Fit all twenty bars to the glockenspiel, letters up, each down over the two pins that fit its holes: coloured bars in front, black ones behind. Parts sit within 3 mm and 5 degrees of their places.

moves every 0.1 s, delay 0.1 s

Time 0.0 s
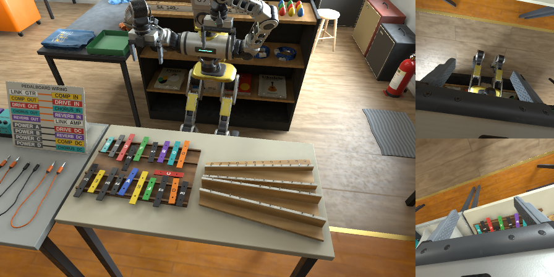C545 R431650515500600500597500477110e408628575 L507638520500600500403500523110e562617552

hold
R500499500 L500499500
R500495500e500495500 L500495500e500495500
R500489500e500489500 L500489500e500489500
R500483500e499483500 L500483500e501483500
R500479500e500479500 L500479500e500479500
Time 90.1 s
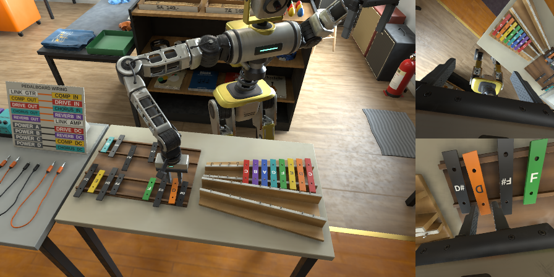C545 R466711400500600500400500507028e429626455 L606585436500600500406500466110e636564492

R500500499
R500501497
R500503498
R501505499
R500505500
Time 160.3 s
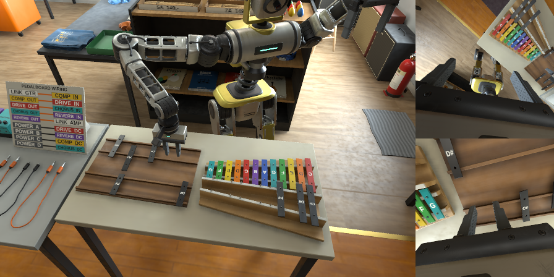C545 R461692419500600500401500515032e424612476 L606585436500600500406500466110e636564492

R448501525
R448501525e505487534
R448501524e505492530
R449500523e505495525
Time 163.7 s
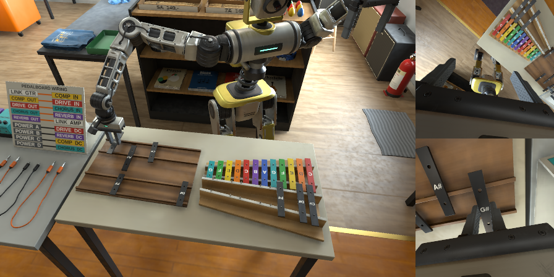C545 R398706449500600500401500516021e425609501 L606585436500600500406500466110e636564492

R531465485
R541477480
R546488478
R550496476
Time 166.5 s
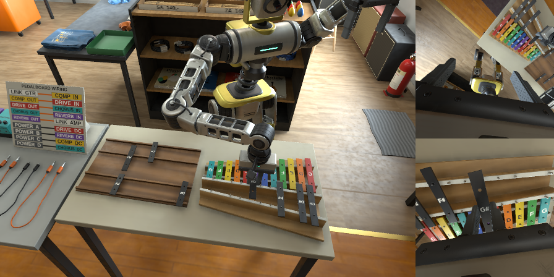C545 R537691383500600500401500514021e474642417 L606585436500600500406500466110e636564492

R528512487
R515513492
R505512496
hold
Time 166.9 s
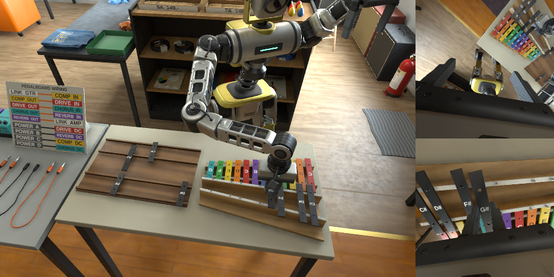C545 R550695378500600500401500514021e488643415 L606585436500600500406500466110e636564492

hold
R500500500
hold
hold
R500501500
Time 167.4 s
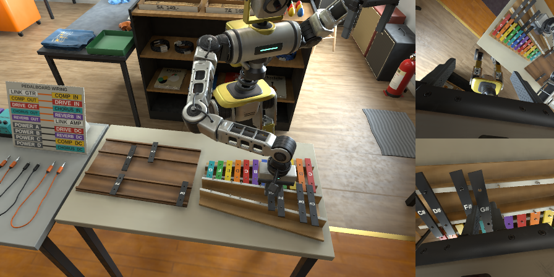C545 R550697377500600499401500514021e488644415 L606585436500600500406500466110e636564492

R501502499501501500500
R501504499
R501505500
R500506501
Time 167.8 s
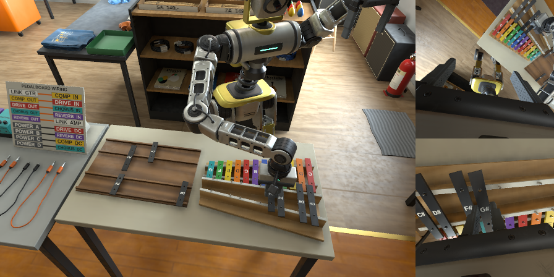C545 R550699377500600500401500515021e489645415 L606585436500600500406500466110e636564492

R500505501
R500505500
R500505500
R500504500
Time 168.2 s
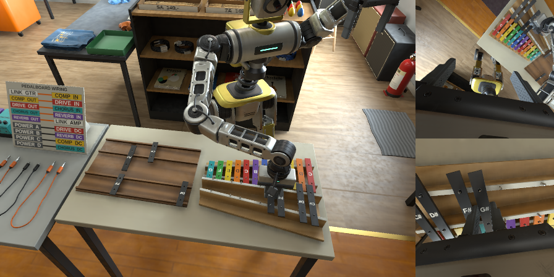C545 R550701377500600500401500515021e489646415 L606585436500600500406500466110e636564492

hold
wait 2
R500502500500500500515
R500502500500500500504
hold
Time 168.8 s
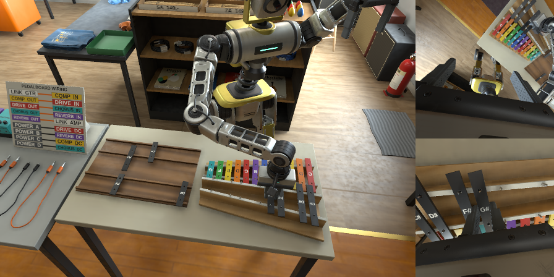C545 R550702377500600500401500515030e489646415 L606585436500600500406500466110e636564492

hold
R501497500
R499489500
R494482502
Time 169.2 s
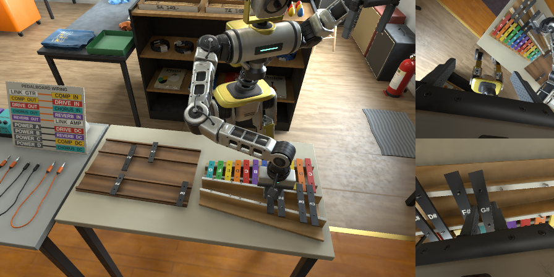C545 R550702377500600500401500514025e489646415 L606585436500600500406500466110e636564492

R485480505
R473483509
R460489514
R452494518501500500507
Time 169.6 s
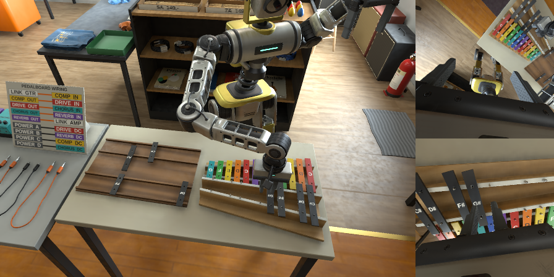C545 R544694379500600500401500514025e482643416 L606585436500600500406500466110e636564492

R450498520
R450501521502500500500
R449501522502500500500
R448501522503500500500
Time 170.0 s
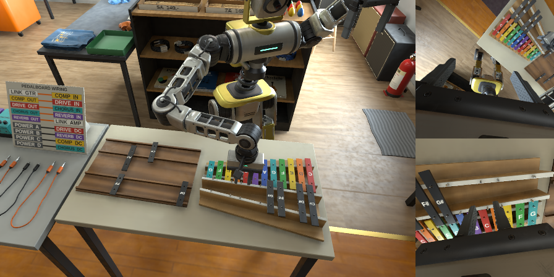C545 R523693387500600501401500515032e461642423 L606585436500600500406500466110e636564492

R447501521
R447501519502500500500
R448500519502500500500
R449500519502501500500
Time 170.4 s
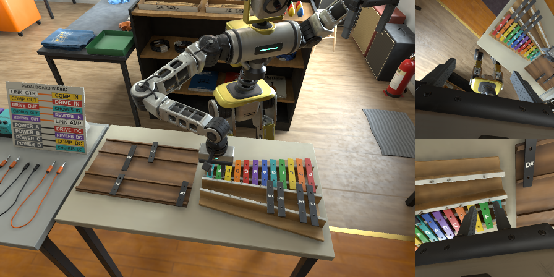C545 R501693396501600503401500515032e442636437 L606585436500600500406500466110e636564492

R449499520502501500500
R449499521502500500500
R449500522502500500500
R449501521502500500500
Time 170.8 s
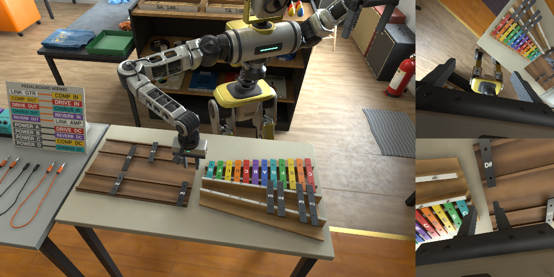C545 R479693404501600506401500515032e430626453 L606585436500600500406500466110e636564492

R449500520502500500500e489476536
R448500520502500500500
R447499520502501499500
R447499521
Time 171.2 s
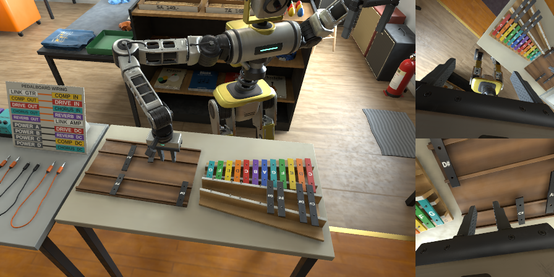C545 R457693413501600508401500515032e425615469 L606585436500600500406500466110e636564492

R447500520502500500500
R448502520
R449504520502500500500
R452511520e500498512
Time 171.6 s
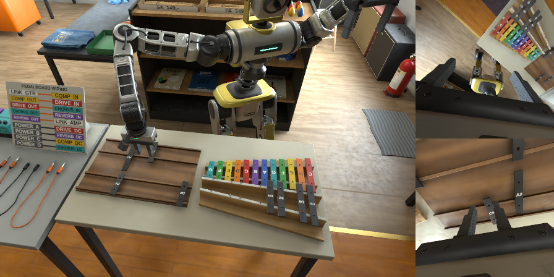C545 R435693421502599511401501516032e424607480 L606585436500600500406500466110e636564492

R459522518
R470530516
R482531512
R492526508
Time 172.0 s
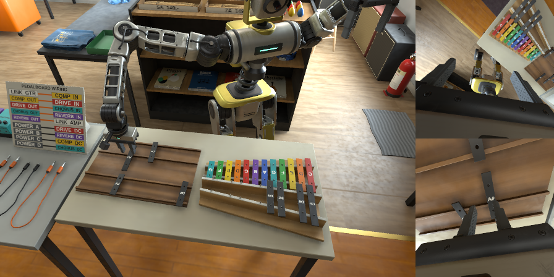C545 R417701429503599512401501516032e424607482 L606585436500600500406500466110e636564492

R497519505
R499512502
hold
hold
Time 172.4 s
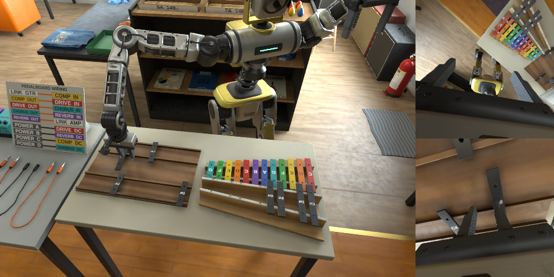C545 R415710431502599512401500516032e424610479 L606585436500600500406500466110e636564492

hold
hold
R501494499
R500488498
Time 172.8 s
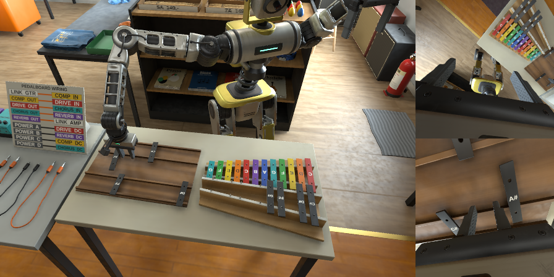C545 R415710431502599512401500516032e424610479 L606585436500600500406500466110e636564492

R494486499
R486488499501499500500
R475494501502494500500
R469501503503491500500
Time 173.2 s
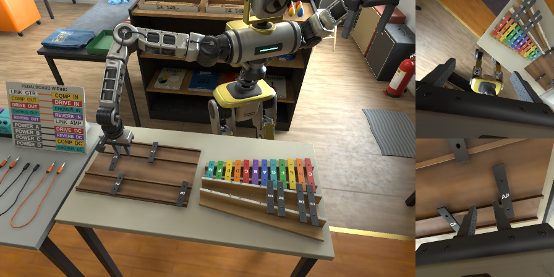C545 R411705430502599513401500514032e424608481 L606585436500600500406500466110e636564492

R473509505503492500500
R481514505
R490514503500498500500
R497511502
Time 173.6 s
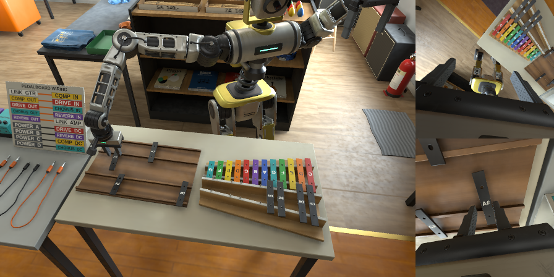C545 R401709432501599516400500505032e424611477 L606585436500600500406500466110e636564492

R500507501
hold
hold
hold
R500501502500499500500
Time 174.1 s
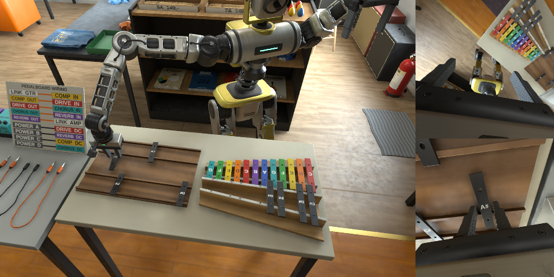C545 R401711432501599516400500504032e424613476 L606585436500600500406500466110e636564492

R500503503
R500506503500499500500
R500508501
R500506500
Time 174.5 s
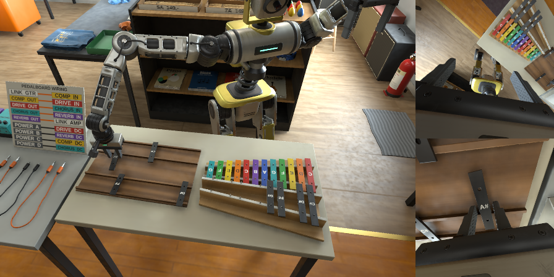C545 R401713434500599516400500503032e424613475 L606585436500600500406500466110e636564492

R500504501
hold
hold
hold
R500500499500500500468
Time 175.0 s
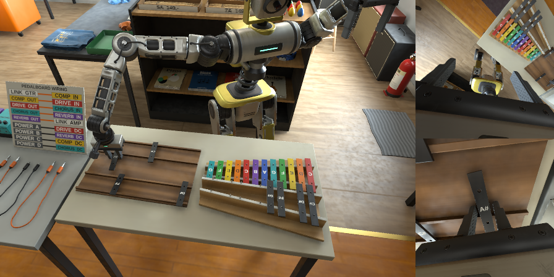C545 R401714434500599516400500503032e424613475 L606585436500600500406500466110e636564492

hold
hold
hold
R500495500e499501505
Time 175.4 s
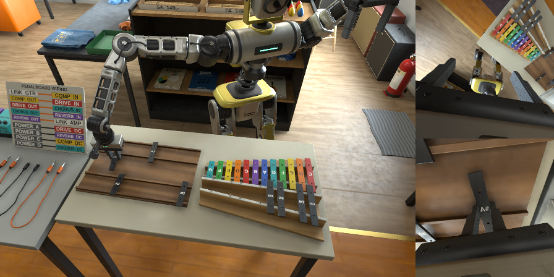C545 R400714434500599516400500503021e424613474 L606585436500600500406500466110e636564492

R500487499
R502475496
R506463492
R515458487
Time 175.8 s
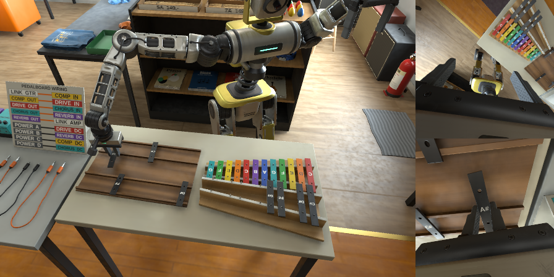C545 R401707432500599516400500503021e424612477 L606585436500600500406500466110e636564492

R526460484
R538470482499501500500
R547483481e500499501
R551493481498501500500
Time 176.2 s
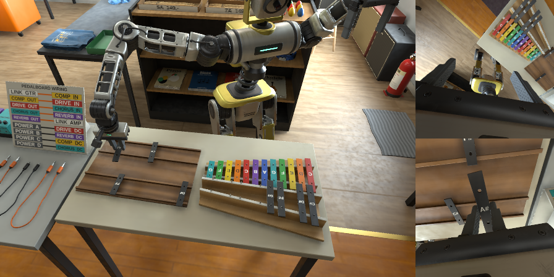C545 R414692426500599515400499504021e424607482 L606585436500600500406500466110e636564492

R553497480498501500500
R554498481498502500500
R555499481498502500500
R555499480498501499500
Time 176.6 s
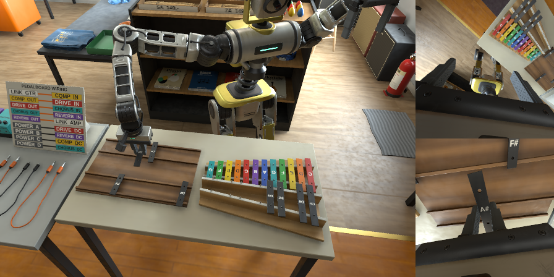C545 R436691418500599512400499506021e424609478 L606585436500600500406500466110e636564492

R554500479498501499500
R553500479498502500500
R554500479498502500500
R555499479497501500500
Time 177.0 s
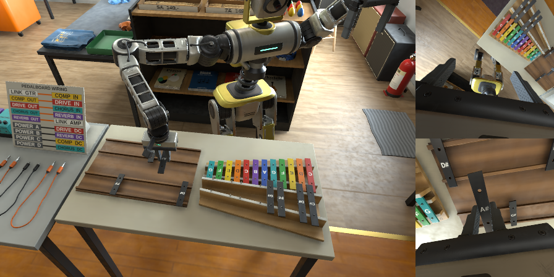C545 R459691409500600509400499508021e425615467 L606585436500600500406500466110e636564492

R554499478497501500500
R554500478498501500500
R554501479498502500500
R553501480498502500500
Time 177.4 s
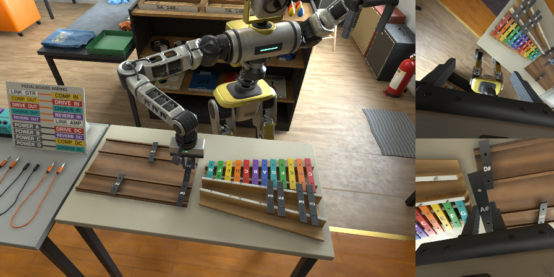C545 R483691400500600506400499510021e431627451 L606585436500600500406500466110e636564492

R552500481497501500500e530519463
R552500481497501500500
R553499480
R554499480498501500500
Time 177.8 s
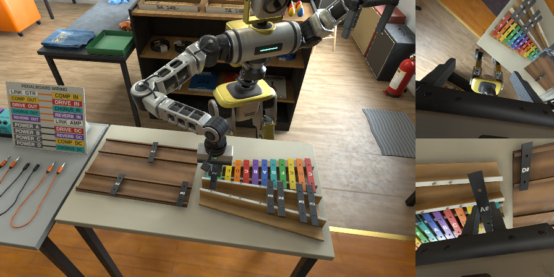C545 R505691392500600502401499512021e444637435 L606585436500600500406500466110e636564492

R555498480498501500500
R554500482498501500500
R551502483
R544506485
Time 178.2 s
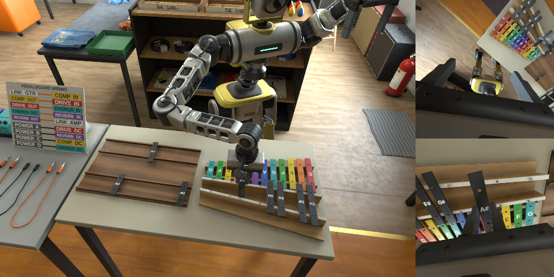C545 R528691384499600501401499513021e464642421 L606585436500600500406500466110e636564492

R535511488
R523514492499500499500
R511514496
R502510499
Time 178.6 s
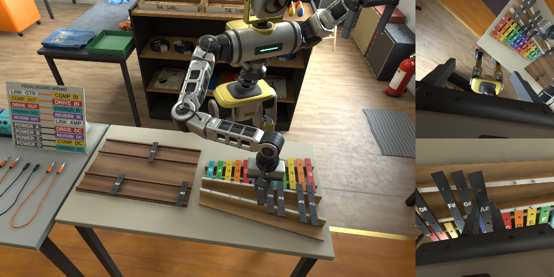C545 R542696380500600500401500513021e479645417 L606585436500600500406500466110e636564492

R500504500
hold
R500500500
hold
R500500500501501500500
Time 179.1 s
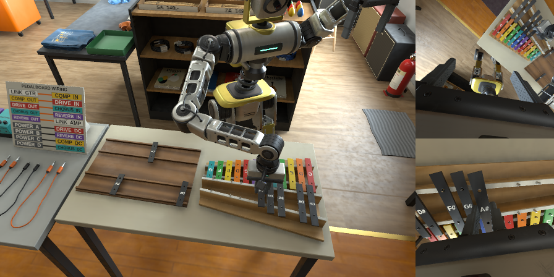C545 R542698380500600500401500513021e480646417 L606585436500600500406500466110e636564492

R500501500503501500500
R500502500503501500500
R500504500
R500505501
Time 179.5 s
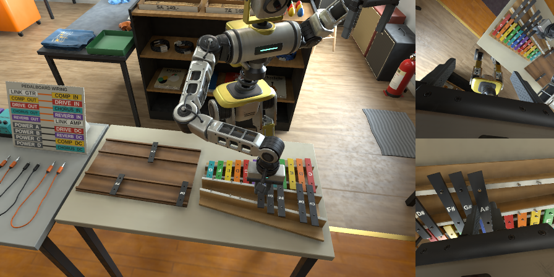C545 R542698380500600503401500515021e481646417 L606585436500600500406500466110e636564492

R500506500
R499506500
R499506500
R500505500
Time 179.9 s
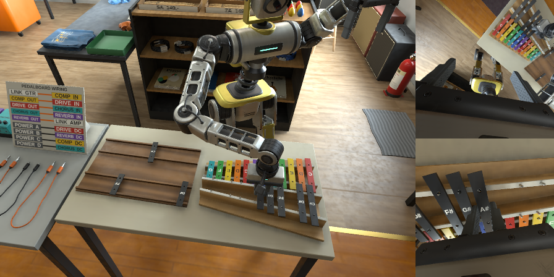C545 R542701380500600503401500515021e481647417 L606585436500600500406500466110e636564492

R500504500
hold
R500501500
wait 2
R500501500500500500515
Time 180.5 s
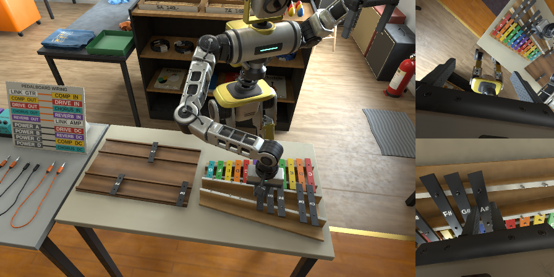C545 R542702380500600503401500515021e481647417 L606585436500600500406500466110e636564492

R500501500500500500504
hold
hold
R501497500
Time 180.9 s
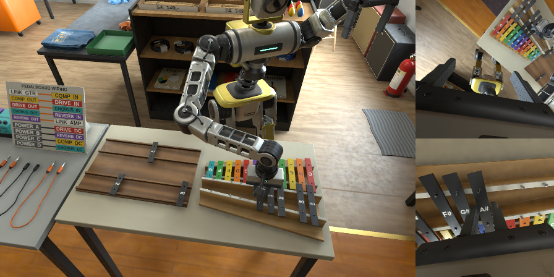C545 R542702380500600503401500515025e481648417 L606585436500600500406500466110e636564492

R500490500
R497483502
R488480506
R477483513
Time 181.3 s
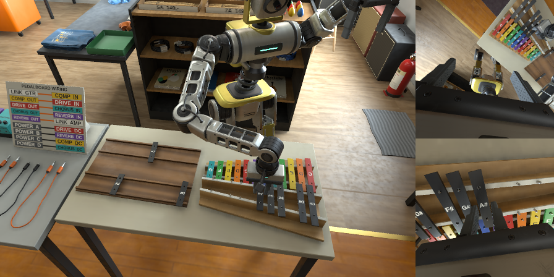C545 R541698381500600503401500515025e480646417 L606585436500600500406500466110e636564492

R465489520
R457495525500499500507
R454498527
R453499527500499500500
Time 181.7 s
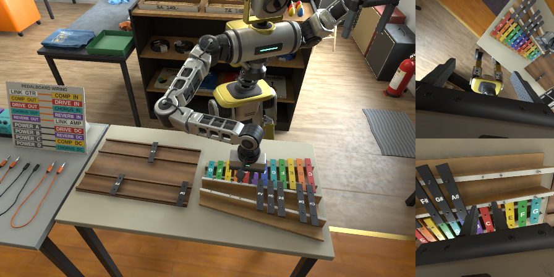C545 R525693389500600502401500514033e465644422 L606585436500600500406500466110e636564492

R453500527500498500500
R454501528
R454501529501498500500
R454501529
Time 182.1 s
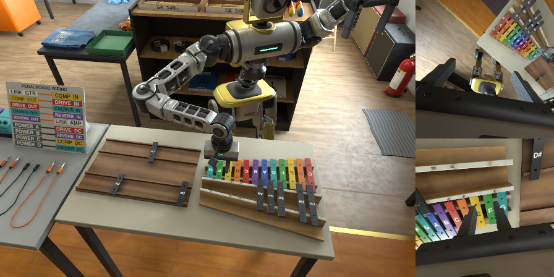C545 R506693401500600502401500512032e445639434 L606585436500600500406500466110e636564492

R453501529500499500500
R453501528499499500500
R453500529500498500500
R453500529500498501500
